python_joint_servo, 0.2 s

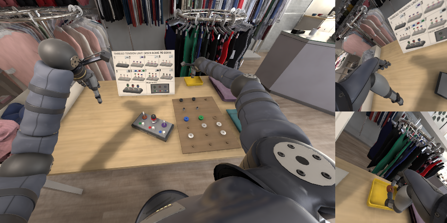R joints 79 50 -86 44 52 -38 49, 737 -585 92, 24 -14 -96, 79 -54 28, 10, tips 18 29 106, 18 64 108, 6 45 63, -10 43 56, -22 42 51. L joints 67 7 -38 92 24 -111 41, 609 47 237, 0 0 -100, -100 0 0, 96, tips 15 12 123, 21 -106 124, 4 -106 125, -13 -107 122, -28 -104 102. Torso joints 655. Base. Camera 120 -38 545, 59 -32 -74, -47 -88 0
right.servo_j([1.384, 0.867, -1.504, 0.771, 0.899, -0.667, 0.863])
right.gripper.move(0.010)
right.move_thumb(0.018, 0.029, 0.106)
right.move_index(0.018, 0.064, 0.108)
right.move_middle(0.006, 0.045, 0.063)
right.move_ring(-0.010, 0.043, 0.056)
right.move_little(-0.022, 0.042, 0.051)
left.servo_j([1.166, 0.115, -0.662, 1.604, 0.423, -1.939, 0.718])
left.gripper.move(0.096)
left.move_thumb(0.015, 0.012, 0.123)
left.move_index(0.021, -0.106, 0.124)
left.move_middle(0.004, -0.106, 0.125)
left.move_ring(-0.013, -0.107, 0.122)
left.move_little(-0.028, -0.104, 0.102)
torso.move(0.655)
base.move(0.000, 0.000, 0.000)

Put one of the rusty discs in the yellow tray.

right.servo_j([1.351, 0.803, -1.489, 0.635, 0.940, -0.599, 0.796])
right.gripper.move(0.000)
right.move_thumb(0.018, 0.034, 0.105)
right.move_index(0.018, 0.059, 0.105)
right.move_ring(-0.011, 0.042, 0.056)
